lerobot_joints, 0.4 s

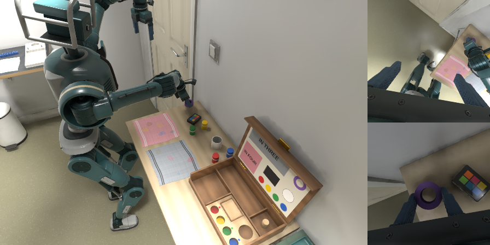R joints 92 -9 -120 67 -102 59 -94, 535 86 55, 39 -1 -92, -2 -100 0, 49. L joints 146 59 -110 111 -54 106 -98, 342 269 412, 1 0 -100, 50 -87 0, 110. Torso joints 405. Base. Camera 206 -948 944, 20 69 -70, 96 -28 0
{"right_j1.pos": 91.7, "right_j2.pos": -9.1, "right_j3.pos": -120.2, "right_j4.pos": 67.3, "right_j5.pos": -101.7, "right_j6.pos": 58.7, "right_j7.pos": -93.6, "right_grip.pos": 45, "left_j1.pos": 145.7, "left_j2.pos": 58.9, "left_j3.pos": -109.9, "left_j4.pos": 111.0, "left_j5.pos": -53.9, "left_j6.pos": 106.5, "left_j7.pos": -97.7, "left_grip.pos": 100, "t1.pos": 405.0, "forward.pos": 0.0, "left.pos": 0.0, "turn_left.pos": 0.0}

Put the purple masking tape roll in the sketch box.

{"right_j1.pos": 101.6, "right_j2.pos": -3.9, "right_j3.pos": -118.1, "right_j4.pos": 94.9, "right_j5.pos": -104.7, "right_j6.pos": 65.0, "right_j7.pos": -74.2, "right_grip.pos": 34, "left_j1.pos": 145.7, "left_j2.pos": 58.9, "left_j3.pos": -109.9, "left_j4.pos": 111.0, "left_j5.pos": -53.9, "left_j6.pos": 106.5, "left_j7.pos": -97.6, "left_grip.pos": 100, "t1.pos": 405.0, "forward.pos": -0.2, "left.pos": 0.0, "turn_left.pos": 0.0}
